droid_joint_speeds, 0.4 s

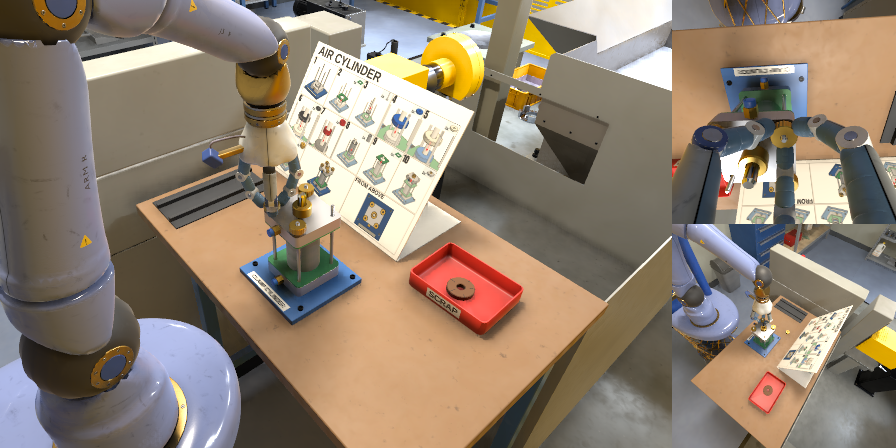R joints -7 4 9 117 -1 60 -33, 403 100 161, 0 -1 -100, 63 77 -1, 20, tips 0 -19 145, 16 8 145, -14 10 145. Torso joints 503. Base. Camera 1 -407 646, 57 52 -64, 69 -72 3

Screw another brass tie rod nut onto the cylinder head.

[-0.01, -0.01, -0.02, 0.01, 0.01, -0.02, 0.38, 0.96, 0.000, 0.000, 0.000, 0.000, 0.000, 0.002, -0.002, 0.000, 0.000, 0.000, 0.000, 0.000, 0.000]
